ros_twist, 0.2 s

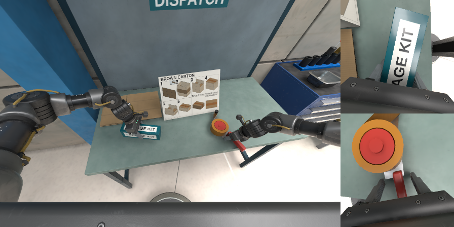R 507 -380 878, 30 15 -94, 45 -90 0, 69. L 499 164 944, -3 -30 -95, -99 11 0, 58. Base. Head 0 52. Camera 127 0 1588, 62 0 -78, 0 -100 0

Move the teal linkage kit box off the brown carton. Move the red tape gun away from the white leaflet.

right_twist: {linear: {x: 0.000, y: 0.015, z: 0.169}, angular: {x: 0.00, y: 0.00, z: 0.00}}
right_gripper: {position: 0.069}
left_twist: {linear: {x: 0.000, y: 0.000, z: 0.000}, angular: {x: 0.00, y: 0.00, z: 0.00}}
left_gripper: {position: 0.048}
cmd_vel: {linear: {x: 0.000, y: 0.000}, angular: {z: 0.00}}
head: {pan: 0.00, tilt: 0.00}
